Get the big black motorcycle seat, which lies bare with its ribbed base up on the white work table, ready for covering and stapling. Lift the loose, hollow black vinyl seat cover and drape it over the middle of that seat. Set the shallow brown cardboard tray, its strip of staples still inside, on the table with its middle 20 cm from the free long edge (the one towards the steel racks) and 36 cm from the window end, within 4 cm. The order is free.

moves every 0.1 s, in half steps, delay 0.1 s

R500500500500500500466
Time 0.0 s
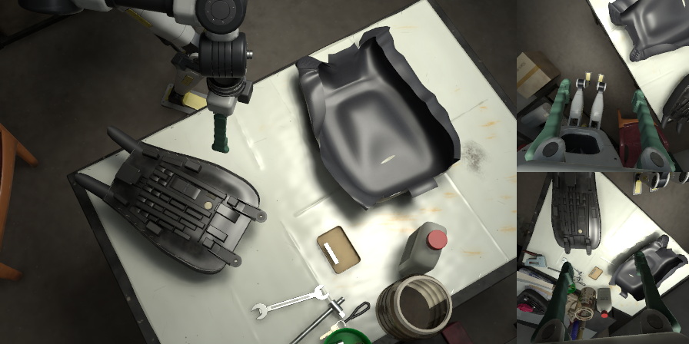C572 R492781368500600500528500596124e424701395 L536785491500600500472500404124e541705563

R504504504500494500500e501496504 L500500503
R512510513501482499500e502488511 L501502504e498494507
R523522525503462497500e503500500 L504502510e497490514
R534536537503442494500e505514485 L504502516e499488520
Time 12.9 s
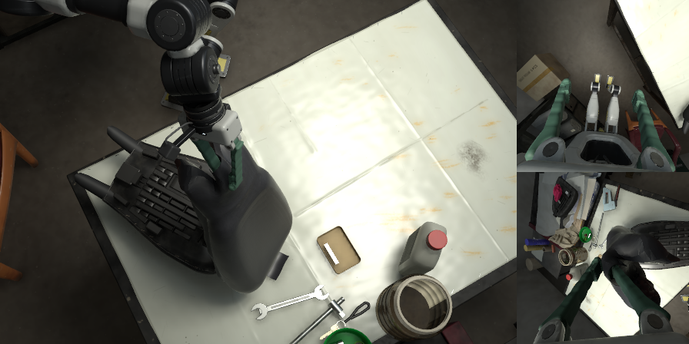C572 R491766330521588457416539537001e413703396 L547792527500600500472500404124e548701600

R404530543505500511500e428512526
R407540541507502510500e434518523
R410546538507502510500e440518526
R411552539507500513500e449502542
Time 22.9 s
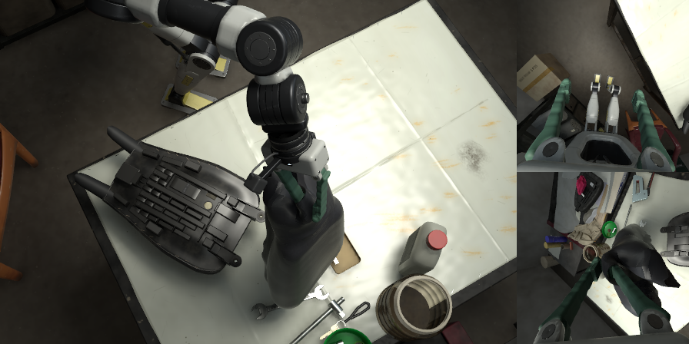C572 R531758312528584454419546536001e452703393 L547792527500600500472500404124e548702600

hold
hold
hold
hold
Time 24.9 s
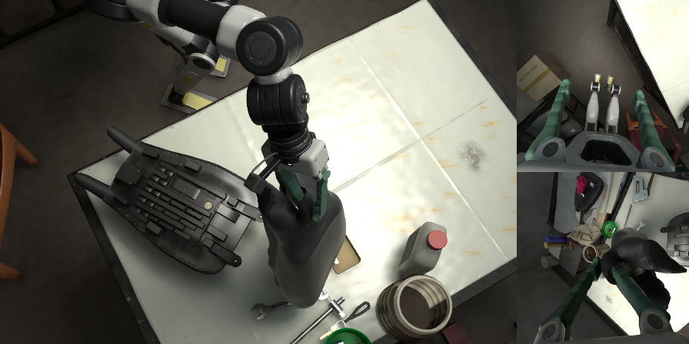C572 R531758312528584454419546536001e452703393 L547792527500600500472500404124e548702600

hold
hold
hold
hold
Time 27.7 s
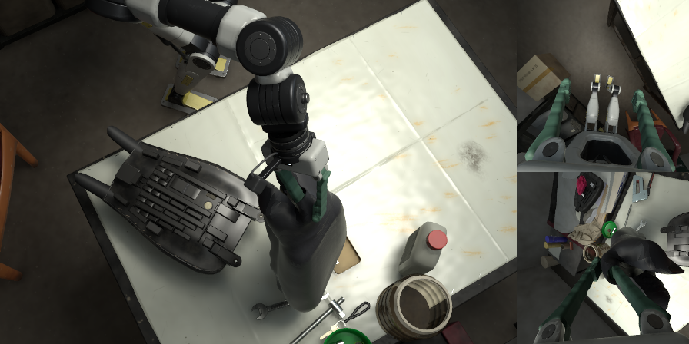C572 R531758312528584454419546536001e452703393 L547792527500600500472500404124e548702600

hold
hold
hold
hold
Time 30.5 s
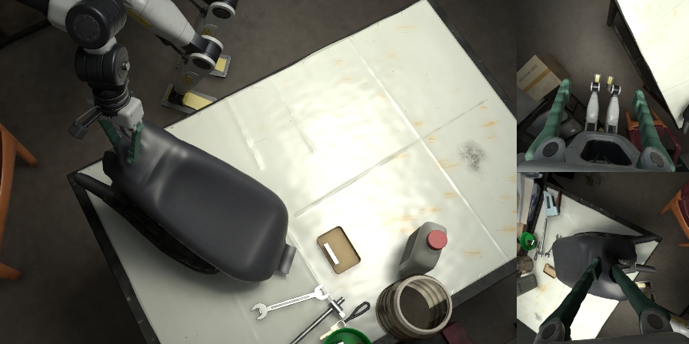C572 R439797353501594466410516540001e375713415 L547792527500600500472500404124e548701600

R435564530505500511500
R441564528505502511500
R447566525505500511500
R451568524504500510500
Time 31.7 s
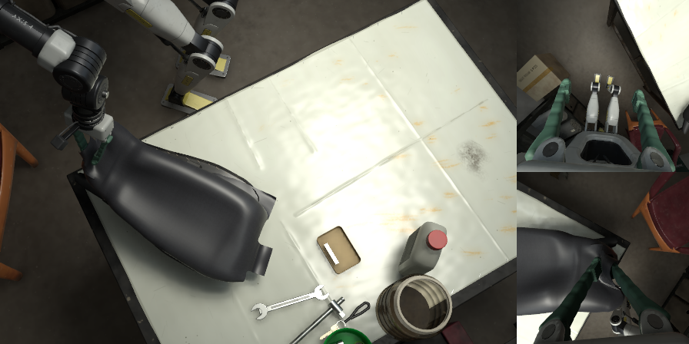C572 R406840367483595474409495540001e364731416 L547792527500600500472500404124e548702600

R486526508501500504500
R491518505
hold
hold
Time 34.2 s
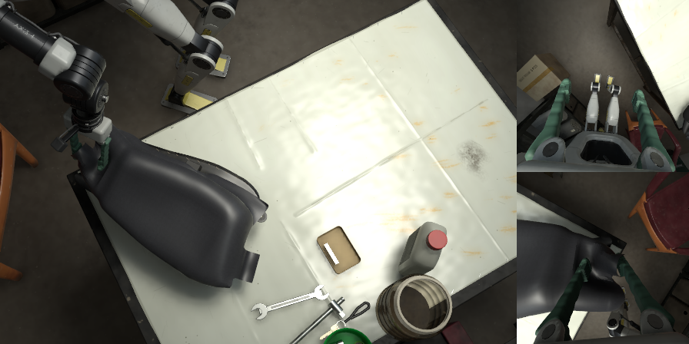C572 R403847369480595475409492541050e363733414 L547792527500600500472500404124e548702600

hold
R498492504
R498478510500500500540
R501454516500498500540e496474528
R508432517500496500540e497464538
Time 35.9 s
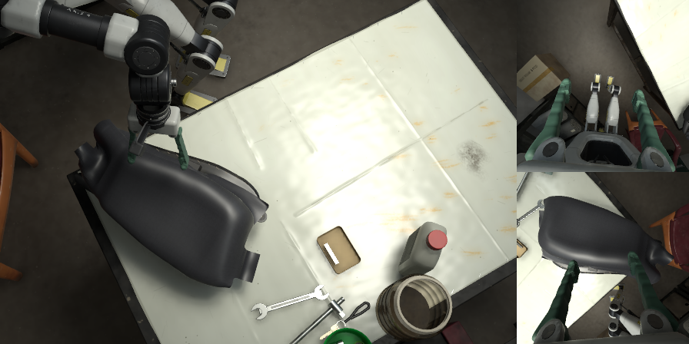C572 R454814356492596474401494509100e391717395 L547792527500600500472500404124e548701600

R612506458499482496500
R602504462499484496500
R597502466497484497500
R595504466497484497500
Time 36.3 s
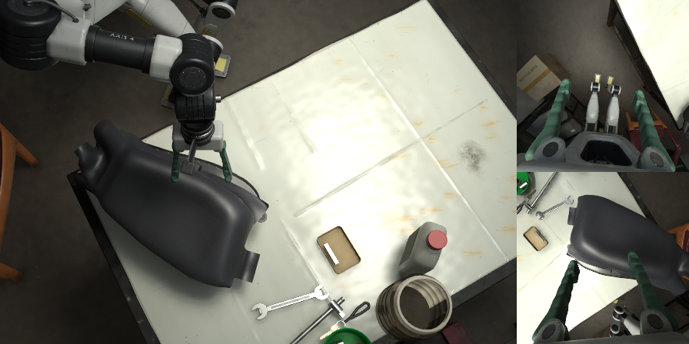C572 R477816347497596473400496497100e410721383 L547792527500600500472500404124e548701600

R593506465497486497500
R593506465497486497500
R595504464496484496500e574504488
R597500464496484496500e575502493
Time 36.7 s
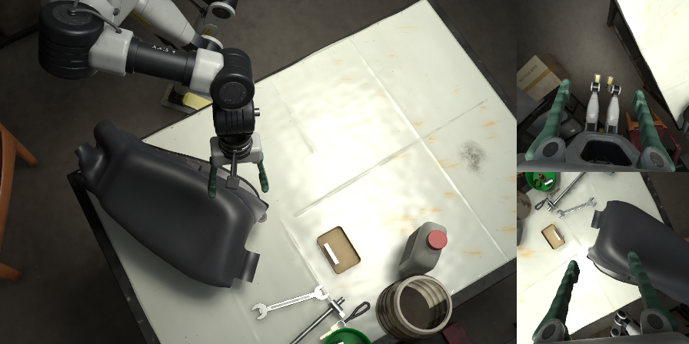C572 R498817340501596473401497486100e428721378 L547792527500600500472500404124e548701600

R600500461496484496500
R607504460496482496500
R612510458496482496500
R612514458496482496500
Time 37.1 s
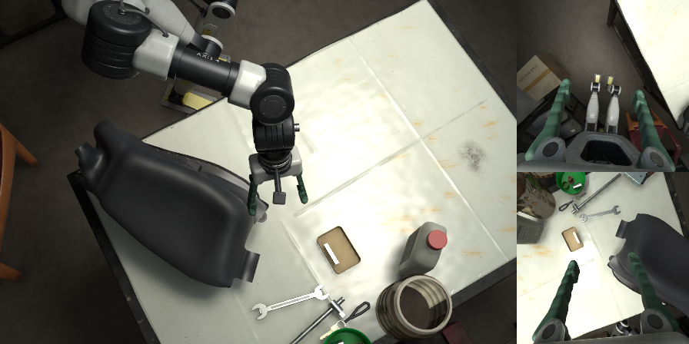C572 R520819332506596472403499474100e447721378 L547792527500600500472500404124e548701600

R602532462496480496500
R589552469496480496500
R573576473494482497500
R562596475493482496500
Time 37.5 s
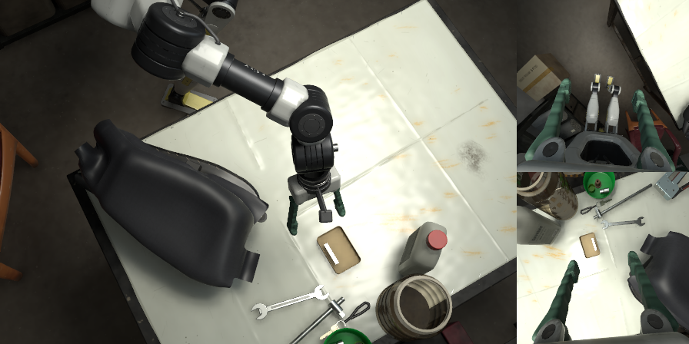C572 R540828325511595472408499462100e468726380 L547792527500600500472500404124e548701600

R556610478496486496500
R550616480496488496500
R544608483
R537594484497494497500
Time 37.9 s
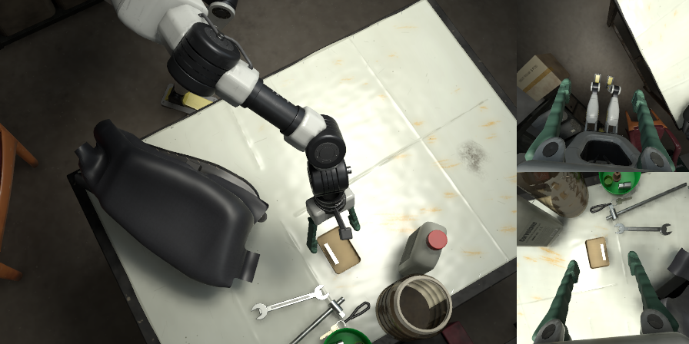C572 R552852321515595471412500453100e482740380 L547792527500600500472500404124e548701600

R530568488
R521542494
R511520498
hold
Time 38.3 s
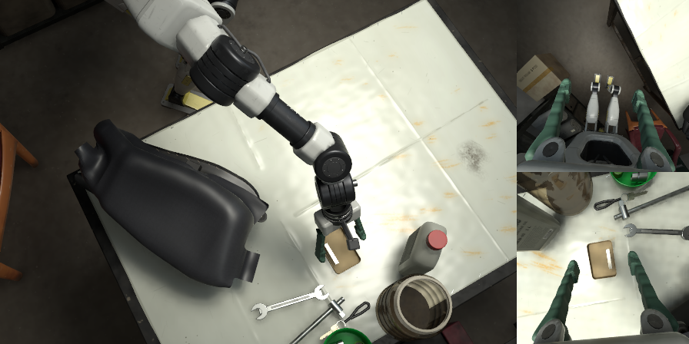C572 R557865319516594471412500452100e490753381 L547792527500600500472500404124e548701600

hold
R501498499
hold
hold
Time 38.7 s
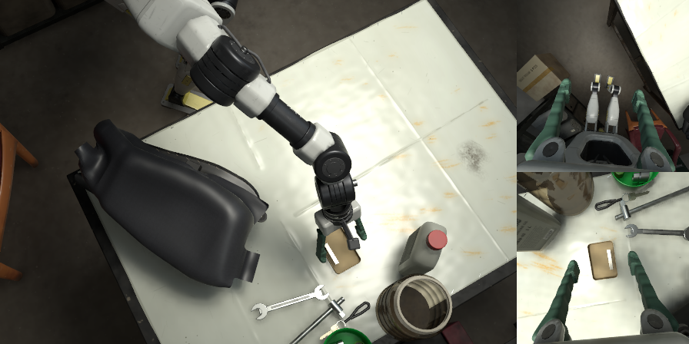C572 R557865319516594470412500452100e491754381 L547792527500600500472500404124e548701600

R501512499
R504528499
R507554499500498500500
R510574499
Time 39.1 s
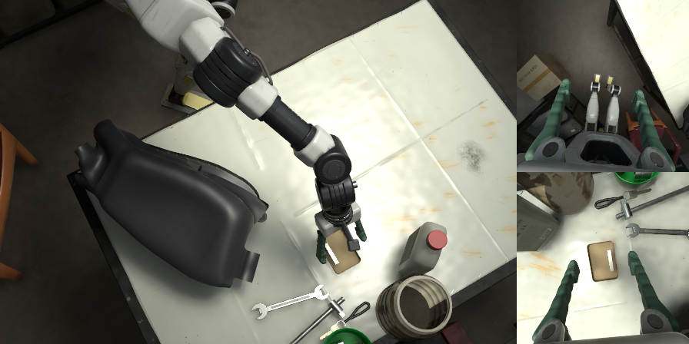C572 R558869319516594470412500452100e492756381 L546792527500600500472500404124e548701600

R507574499
R506558500
R503538500
R499522501
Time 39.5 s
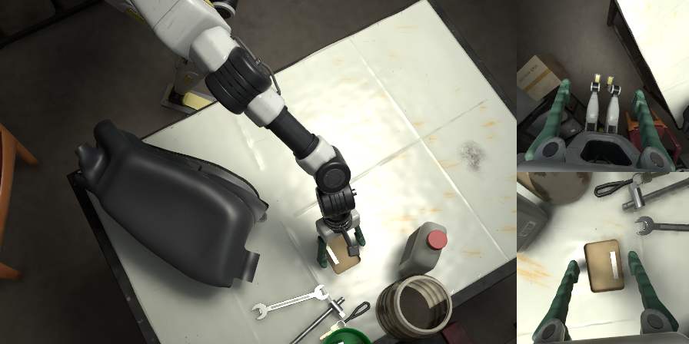C572 R560883318516594471413500451100e496768383 L547792527500600500472500404124e548701600

hold
R500502500
hold
R500502500500500500469
hold
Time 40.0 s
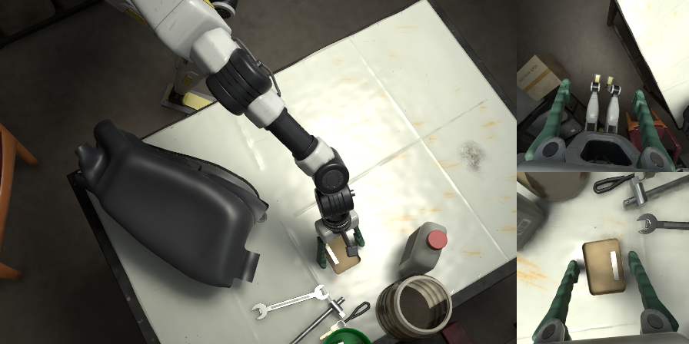C572 R559885319517594471413500451100e497771384 L547792527500600500472500404124e548701600

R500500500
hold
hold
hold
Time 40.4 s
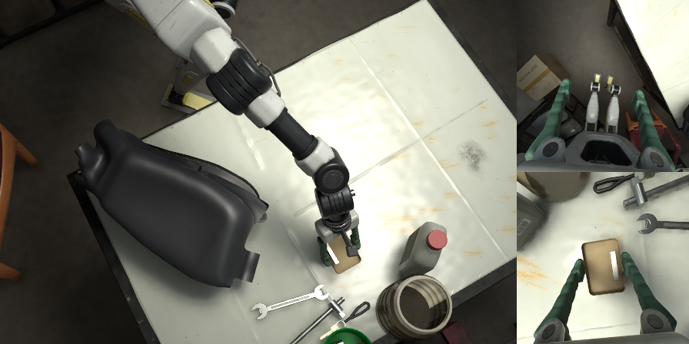C572 R559885319517594470413500451074e497771384 L547792527500600500472500404124e548701600

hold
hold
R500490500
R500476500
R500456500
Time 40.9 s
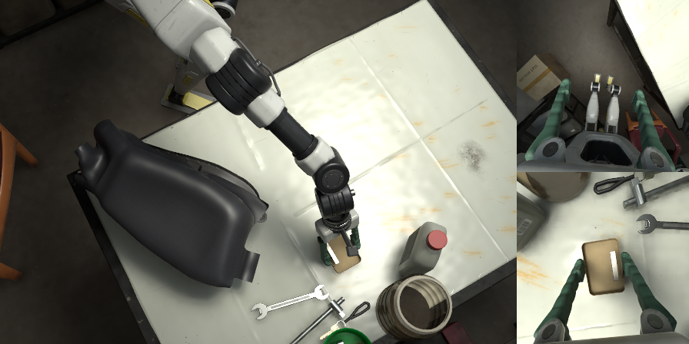C572 R559885319517594470413500451073e496770383 L547792527500600500472500404124e548701600

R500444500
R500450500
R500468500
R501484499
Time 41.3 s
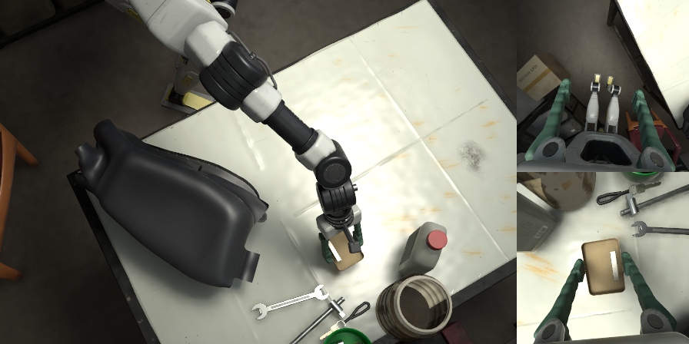C572 R559875319517594470413500451075e494762382 L546792527500600500472500404124e548701600

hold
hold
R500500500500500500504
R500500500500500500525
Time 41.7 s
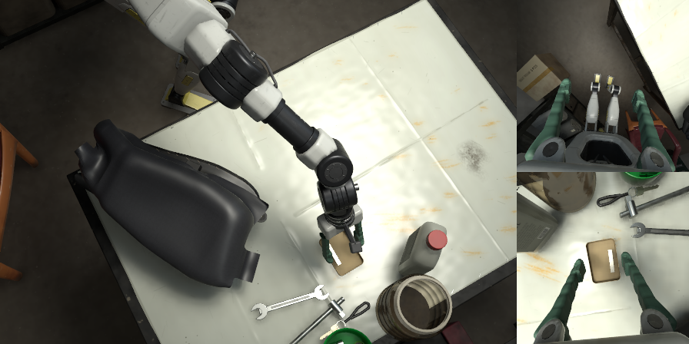C572 R560873318517594471413500451075e494760382 L547792527500600500472500404124e548701600

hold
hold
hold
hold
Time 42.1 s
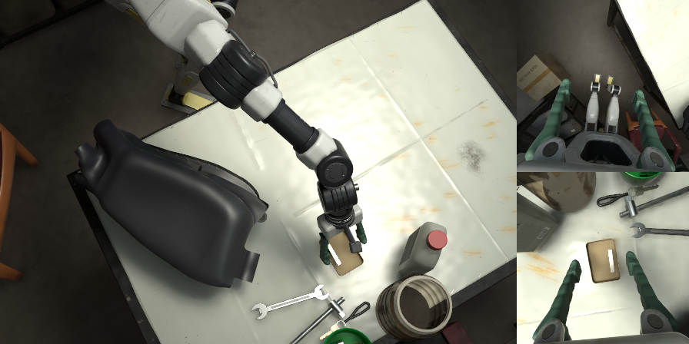C572 R560873318517594471413500451099e494760382 L547792527500600500472500404124e548701600

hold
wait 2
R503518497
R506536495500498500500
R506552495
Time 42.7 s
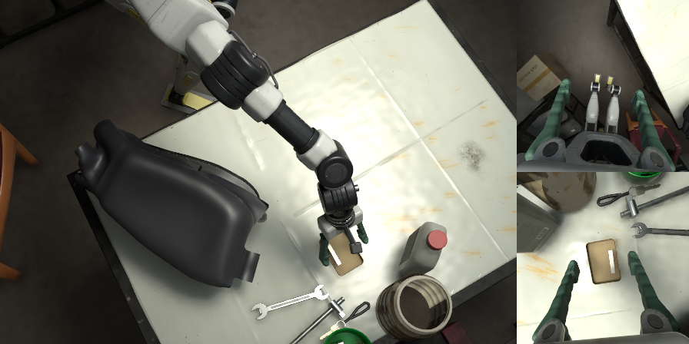C572 R560875318517594471413500451100e495762383 L546792527500600500472500404124e548701600

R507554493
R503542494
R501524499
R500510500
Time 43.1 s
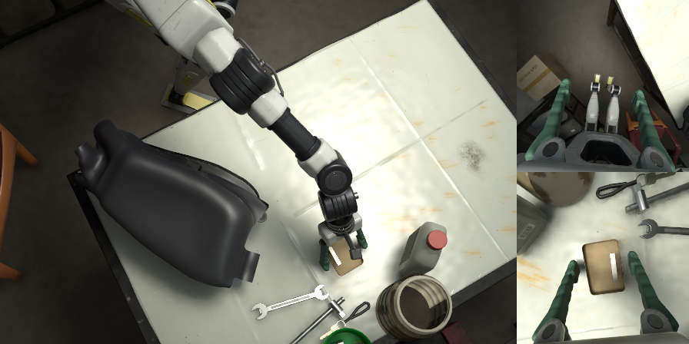C572 R561885317517594471413500450100e498772385 L547792527500600500472500404124e548701600

hold
hold
R500500500500500500466
hold
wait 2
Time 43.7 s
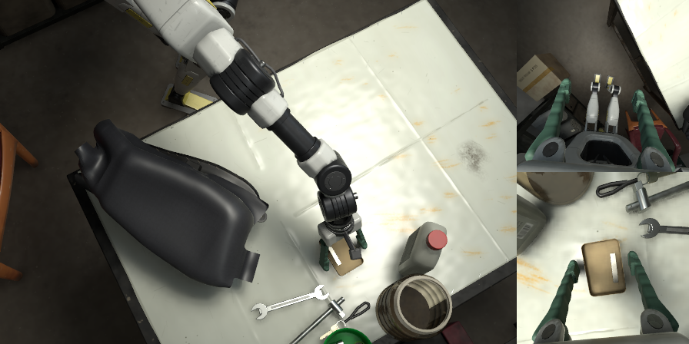C572 R561885317517594471413500450100e498773385 L547792527500600500472500404124e548701600

hold
hold
hold
hold
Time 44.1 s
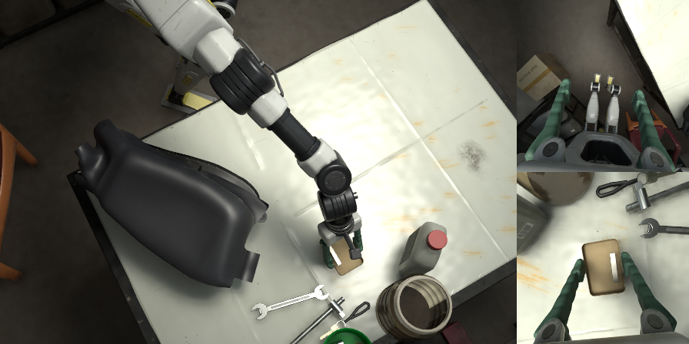C572 R561885317517594471413500450072e498773385 L547792527500600500472500404124e548701600

hold
hold
R500490500
R500476500
R501456499
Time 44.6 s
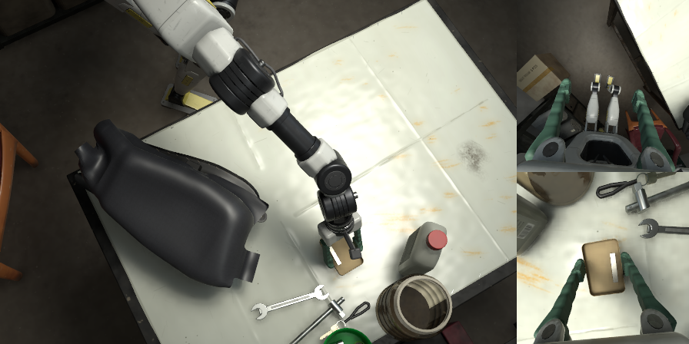C572 R561884317517594471413500450072e498772385 L547792527500600500472500404124e548701600

R500444500
R500450500
R499468501
R499486501
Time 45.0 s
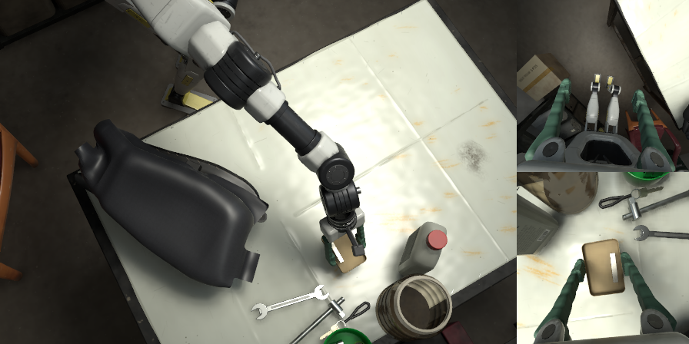C572 R561874317517594471413500450072e496764384 L546792527500600500472500404124e548701600

hold
hold
hold
R504500513500496500500
R506502530500494500500e490488495
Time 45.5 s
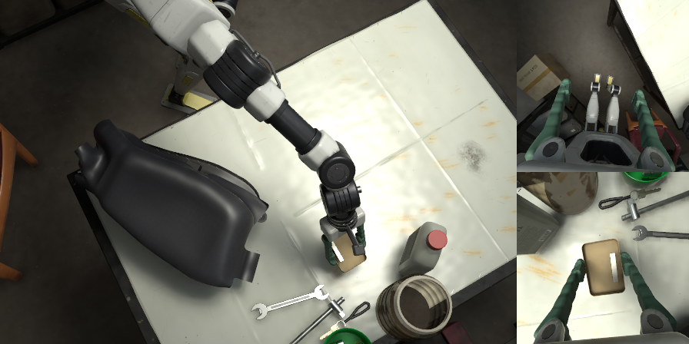C572 R561873317517594471413500450072e496762383 L547792527500600500472500404124e548701600

R511500556500488500500
R514496577501484501500
R519494597503480503500
R519500608503476503500e493470501
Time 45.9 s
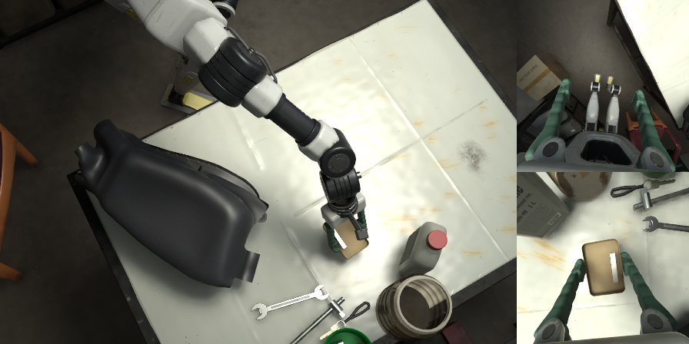C572 R563873328519594472418500443072e494757383 L547792527500600500472500404124e548702600

R523500613501476501500e494480500
R523500613503476500500e500484503
R524500614504476502500e504490504
R523500615503476503500e501500501
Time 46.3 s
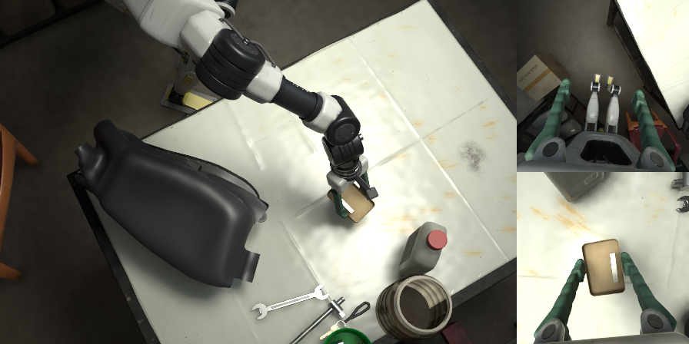C572 R567872349522594476427499431072e493751383 L547792527500600500472500404124e548701600

R526498615501476501500e504508502
R522504614501476501500e507516502
R523502613501476499500e513518505
R522502614501476499500e517514509
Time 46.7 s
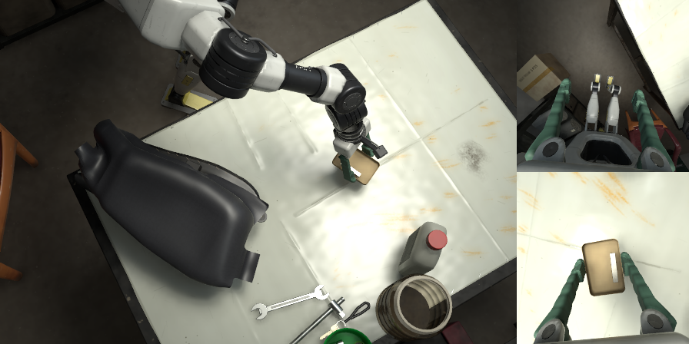C572 R573872377526595481443499418072e494753384 L547792527500600500472500404124e548702600

R520502612501476499500e524510516
R522500611501476499500e526516516
R520498610500476500500e530516521
R523496607499476499500e533516524
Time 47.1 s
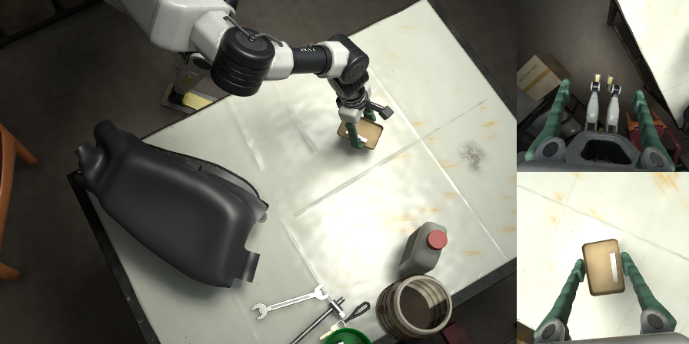C572 R577873401529595487458500409072e499756387 L547792527500600500472500404124e548702600

R514512600499478499500e530526524 Le500504500
R514516588500482497500e526532519
R511530564501488499500e519546515
R503546535500492500500e508560503
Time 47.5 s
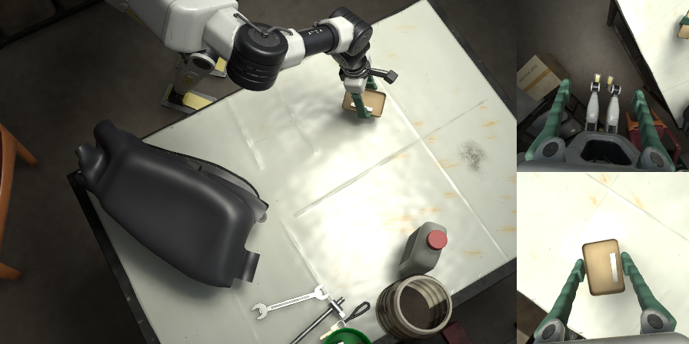C572 R581874423533594491473500404072e506760392 L547792527500600500472500404124e547701600

R504546516e500556497
R498544504e497546497
R503522500e497522497
R500514500
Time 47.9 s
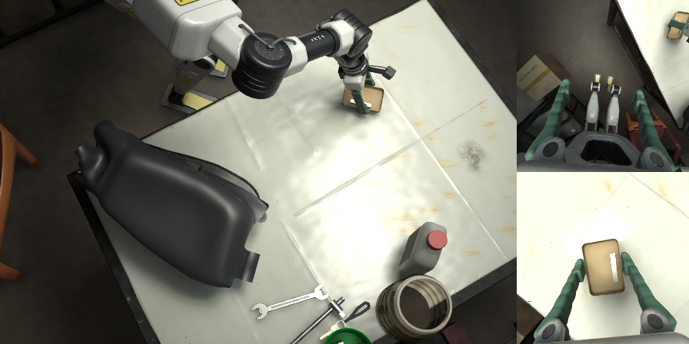C572 R582883428533594492477500403072e508772393 L547792527500600500472500404124e548701600

R499506499
hold
hold
hold
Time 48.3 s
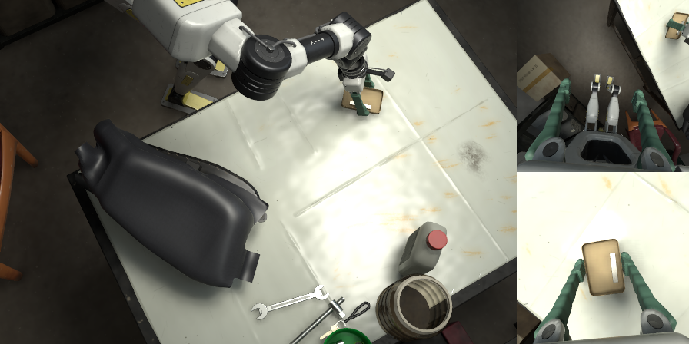C572 R582885428533594492477500403072e508773393 L547792527500600500472500404124e547702600

R500500500500500500528
hold
hold
hold
hold
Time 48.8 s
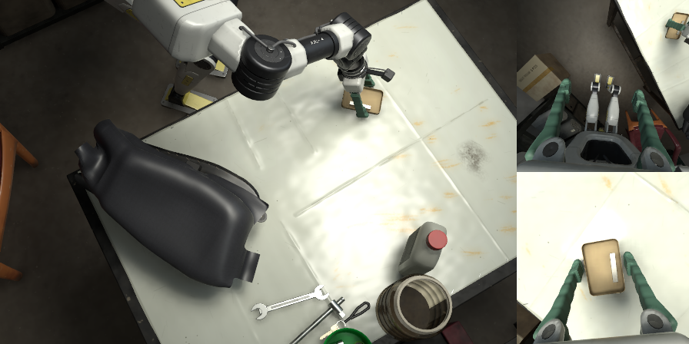C572 R582885428533594492477500403090e508773393 L547792527500600500472500404124e547702600

hold
R500498500
R499482501
R496462501
